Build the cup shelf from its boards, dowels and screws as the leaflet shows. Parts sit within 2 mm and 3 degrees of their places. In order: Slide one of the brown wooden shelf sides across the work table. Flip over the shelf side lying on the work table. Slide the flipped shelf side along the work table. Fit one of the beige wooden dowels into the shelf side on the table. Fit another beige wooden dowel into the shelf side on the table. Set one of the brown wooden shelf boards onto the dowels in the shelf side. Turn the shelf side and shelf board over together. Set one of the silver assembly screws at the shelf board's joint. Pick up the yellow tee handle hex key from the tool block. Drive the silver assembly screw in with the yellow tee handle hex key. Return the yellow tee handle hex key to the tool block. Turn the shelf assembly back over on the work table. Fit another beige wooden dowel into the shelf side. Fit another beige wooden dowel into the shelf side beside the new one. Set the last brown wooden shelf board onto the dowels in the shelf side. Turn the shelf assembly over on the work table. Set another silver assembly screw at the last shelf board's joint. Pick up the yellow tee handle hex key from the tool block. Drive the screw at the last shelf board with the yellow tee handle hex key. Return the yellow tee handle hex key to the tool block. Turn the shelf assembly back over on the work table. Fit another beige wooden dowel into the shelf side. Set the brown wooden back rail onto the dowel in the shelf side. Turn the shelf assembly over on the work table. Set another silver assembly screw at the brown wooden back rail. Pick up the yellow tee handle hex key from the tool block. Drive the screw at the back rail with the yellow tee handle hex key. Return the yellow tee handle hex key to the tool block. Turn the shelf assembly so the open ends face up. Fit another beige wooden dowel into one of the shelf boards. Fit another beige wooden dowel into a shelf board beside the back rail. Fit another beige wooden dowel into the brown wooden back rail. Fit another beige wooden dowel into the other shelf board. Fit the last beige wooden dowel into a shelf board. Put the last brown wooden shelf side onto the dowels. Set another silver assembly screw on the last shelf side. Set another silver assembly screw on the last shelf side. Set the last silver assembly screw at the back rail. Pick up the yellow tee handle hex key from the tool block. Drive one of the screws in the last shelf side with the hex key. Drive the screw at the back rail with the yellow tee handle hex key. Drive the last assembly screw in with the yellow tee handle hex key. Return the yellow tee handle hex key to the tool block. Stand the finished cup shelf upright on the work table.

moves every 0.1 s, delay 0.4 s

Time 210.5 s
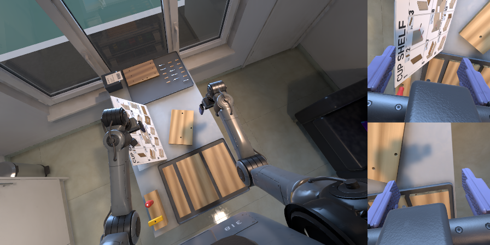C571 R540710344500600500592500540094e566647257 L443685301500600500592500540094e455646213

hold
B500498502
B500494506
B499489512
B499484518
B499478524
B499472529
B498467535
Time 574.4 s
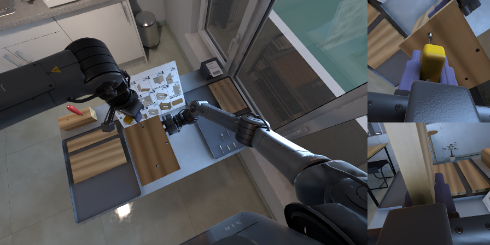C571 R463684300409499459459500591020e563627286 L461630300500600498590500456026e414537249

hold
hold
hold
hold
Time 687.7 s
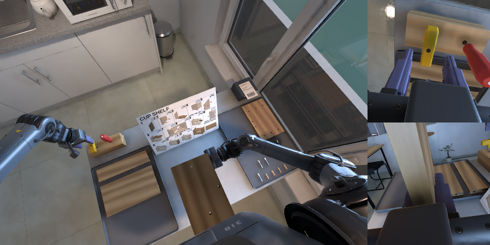C572 R507690256407498463463499593020e615634250 L376698285500600501592500540047e384586226

R499500501
R498500501 B499499500
R497500502 B498499500
R496500503 B497498500
R495500504 B495498500
R494500504 B494497500
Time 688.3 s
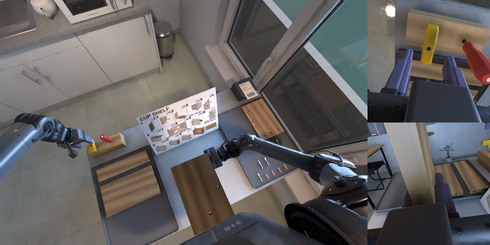C572 R507690256407498463463499593020e615634250 L375697285500600500592500540047e383585225

R493500504 B494496500
R493500505 B493495500
R492500507 B492495500
R492500507 B491495500
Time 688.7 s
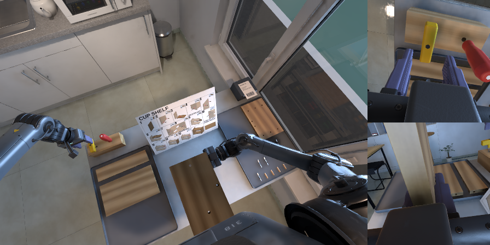C572 R506690257407498462463499593020e614635250 L376697285500600500592500540047e384585225

R491500507 B490495500
R490500508 B489494500
R489500508 B488493500
R488500509 B488493500
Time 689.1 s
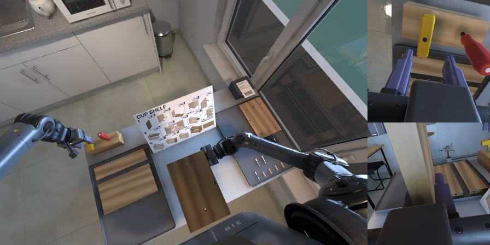C571 R506691258407498462462499593020e615637251 L379699283500600500592500540047e387586223

R488500509 B487493500
R487500510 B487493500
R487500509 B486492500
R487500510 B486492500
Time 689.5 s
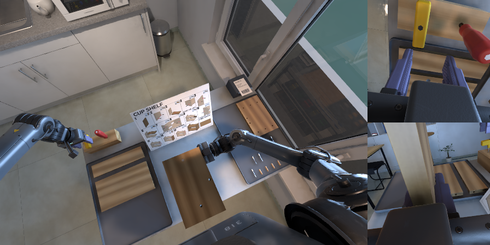C571 R501688266407498463463499593020e611635258 L379695289500600500592500540047e387582229

R487500510 B486492500
R487500510 B486492500
R486500510 B486492500
R486500510 B486492499
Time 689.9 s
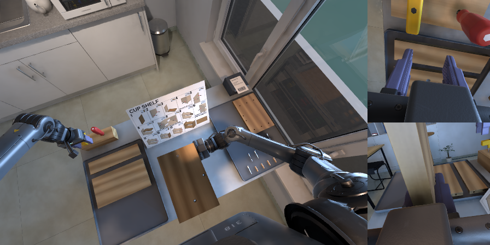C571 R499684273407498462462499593020e610633263 L382692291500600500592500540047e391579231

R486500510 B486492499
R487500510 B486492500
R487500510 B486492500
R488500510 B487492500
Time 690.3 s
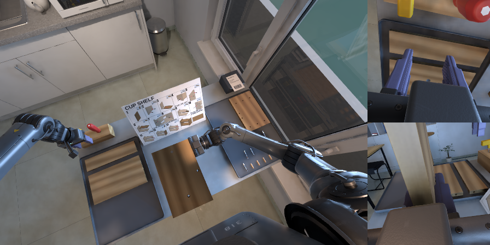C570 R490688278407498463463499593020e600638267 L379695293500600500592500539047e386583233

R488500509 B487492500
R489500509 B488493500
R490500509 B488494500
R490500509 B489494500
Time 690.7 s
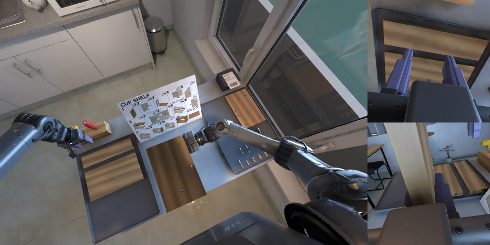C571 R482687279408498461462498592020e593638269 L376694288500600500591500541047e385581228

R491500508 B490494500
R491500507 B491494500
R492500507 B491495500
R493500506 B492496500
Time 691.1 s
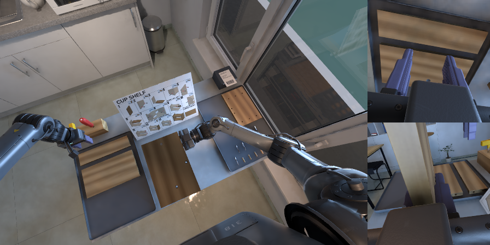C571 R478690280408498462462498592020e589641269 L378697286500600500591500541047e387584226

R494500504 B493496500
R495500504 B494496500
R496500504 B495497500
R497500503 B497498500
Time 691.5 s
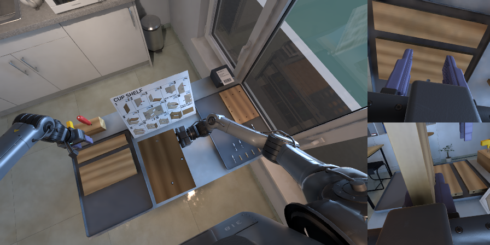C571 R477690286407498463463499593020e587641273 L381697289500600500592500540047e389585229

R498500502 B498499500
hold
R499500501
hold
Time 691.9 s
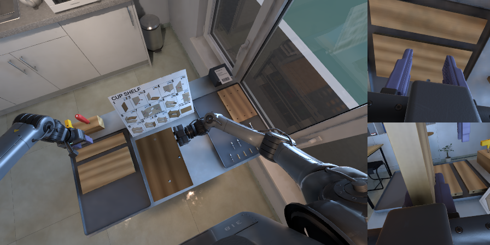C572 R472688286407498463463498593020e582639273 L378695287500600500592500540047e386583227

hold
hold
hold
hold
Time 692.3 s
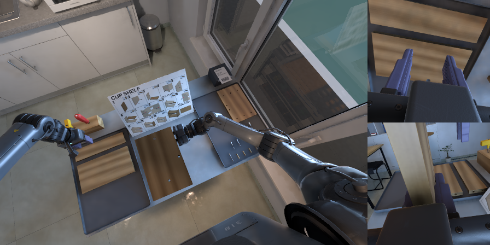C571 R469686291407498463463498593020e579637277 L376693292500600500592500540047e384581232

R500500500500500500500 L503500500502501499500
L506499500504503498500
L511498499507506497500
L515497499510508496500
L516497497512509495500
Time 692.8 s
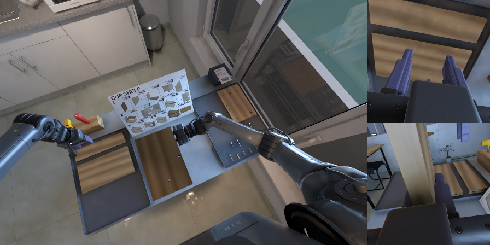C571 R469686291407498463463498593020e579637277 L376693292500600501592499539047e384581232

L517497497512509495500
L517496498513510495500
L518495499513510495500
L519496497513510494500
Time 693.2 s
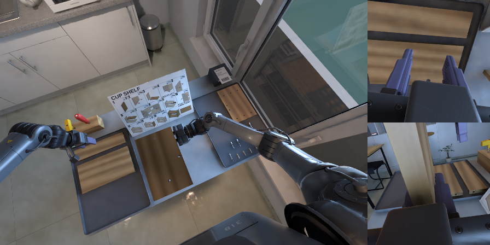C572 R472688287407498462462498593020e581639274 L384694287506599513595490530047e382582220

L520496497513510494500
L519496496513510494500
L518496497514510494500
L517495497513510495500
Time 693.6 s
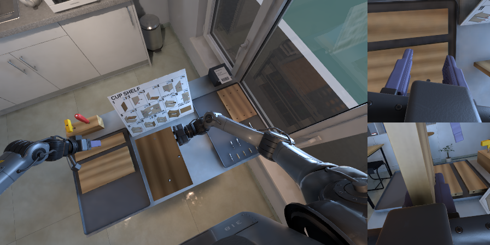C572 R472688287407498462463498593020e581639274 L392693286516594530597479512047e376581207

L517495497512509495500e498501487
L517496498513509495500
L518496497513510495500
L519495495513510494500
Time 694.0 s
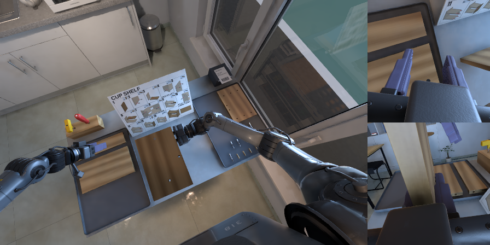C571 R469686291407498463463498593020e579637277 L398689288530584544595470492047e372581201

L519494495514510494500
L519496495513510495500
L519497496513510495500
L519498498513510494500
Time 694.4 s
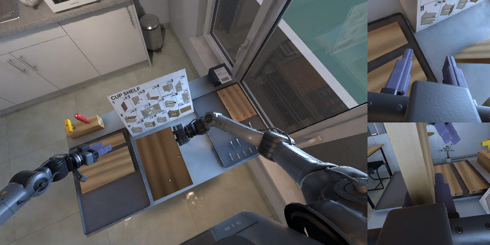C571 R469686291407498463463498593020e579637277 L406687287544572554590467471047e371582196

L518499498513510494500
L518500498513510495500
L517500497512510495500
L517500497512510495500
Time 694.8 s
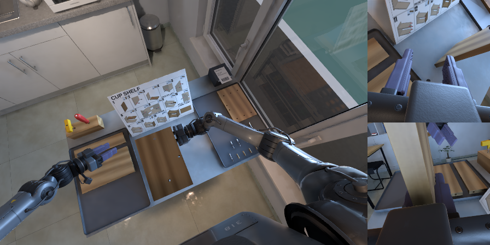C571 R469686291407498463463498593020e579637277 L414685285558556559581468451047e372586193

L517500497513509495500
L518500497513509495500
L518500496513510495500
L517500496513510494500
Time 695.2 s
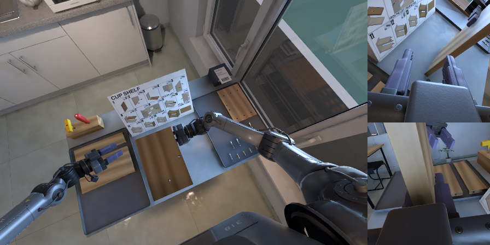C571 R469686291407498463463498593020e579637277 L422685284571539558570473434047e374592195

L517500496513510494500
L517500497512510495500
L516500497512509496500
L516500497511508496500
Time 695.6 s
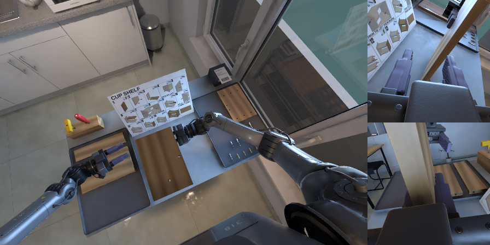C571 R469686291407498463463498593020e579637277 L430685282582522553557483419047e378600198

L519501498509507496500
L522502503506505497500
L524502507503503498500
L524501510
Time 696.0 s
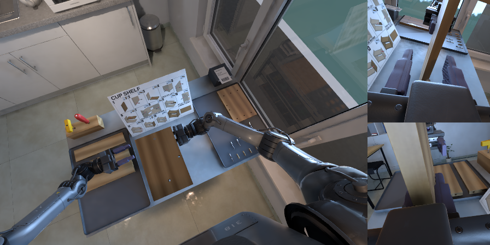C571 R469686291407498463463498593020e579637277 L438685281590507543543495410047e384609203

L523501511
L522501510
L522501509e507502512
L521501509
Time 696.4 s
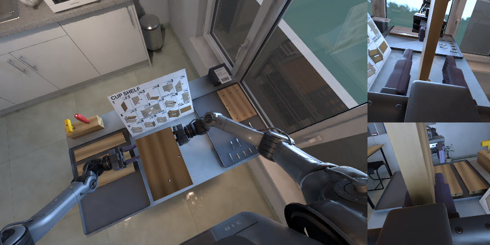C571 R469686291407498463463498593020e579637277 L448686282593499537537501407047e389615207

L520501509
L515501507
L510501504
L504500502
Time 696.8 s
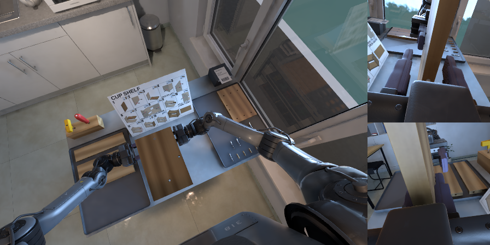C571 R469686291407498463463498593020e579637277 L458686287593500537537501407047e393617212

hold
hold
hold
L500500499501500501460
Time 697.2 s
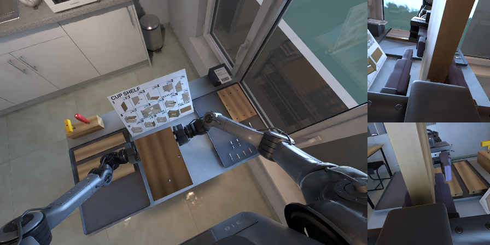C571 R469686291407498463463498593020e579637277 L464687289593499537537501407047e395619215

L500500499501499501460
L500500499500499500460
hold
L500500500500500500463
hold
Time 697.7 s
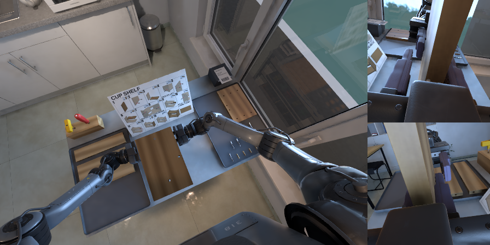C571 R469686291407498463463498593020e579637277 L464686289593500537537502407047e395618215

hold
hold
hold
hold
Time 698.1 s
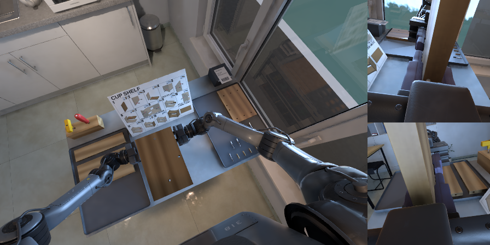C571 R469686291407498463463498593020e579637277 L464687289593500537537502407021e395618214

hold
R499498500 L500498500
R499495500 L500496500
R499491500 L500491501
R499488501 L500488501
R499489501 L500490501
R499493500 L500493501
R499495500
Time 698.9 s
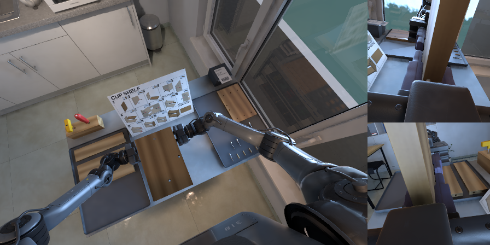C572 R472687287407498462463498593020e582639273 L467687285593500538538502407021e397620210

hold
hold
hold
B496500500
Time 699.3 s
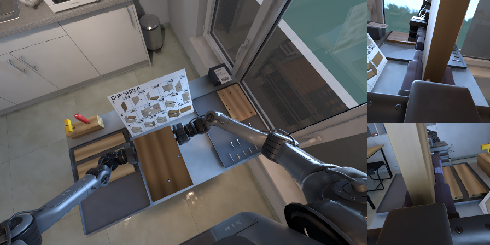C571 R469681290407498463463498593020e582637276 L464682289593500537537502407021e391615214

B484500500
R500499499 B468500500
B455500500
L502501496 B451501501
B454501501
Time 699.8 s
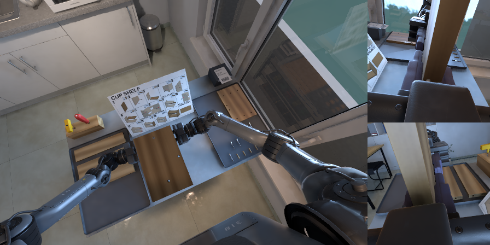C572 R472683287407498463463497593020e585639272 L466683285593499537537502407021e394617209

B465500500
B481500500
hold
hold
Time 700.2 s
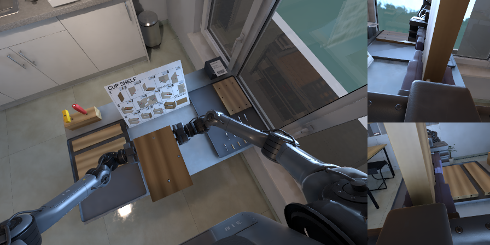C571 R473682283407498462462498593020e586638269 L468683281593499538538502407021e395616206

hold
hold
hold
hold
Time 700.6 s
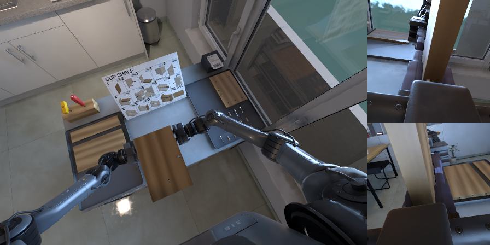C571 R472685289407498462462498593020e585641275 L467686287593499538538502407021e394619212

hold
R500498500502500501500 L500499500502500501500
R501497499504500502500 L501498499504500502500
R502496498506500503500 L502497498506500503500
